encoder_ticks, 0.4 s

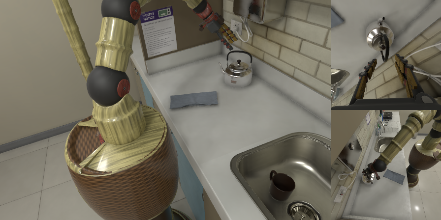R joints -42 38 23 64 -47 48 119, 725 418 1149, 55 -23 -80, 65 72 24, 60. Torso joints 399. Camera 59 -608 1654, 17 77 -61, 94 -32 -15
1574,2478,2313,2774,1514,2590,3400,60,399

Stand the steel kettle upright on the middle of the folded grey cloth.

1587,2509,2314,2749,1507,2575,3406,60,399
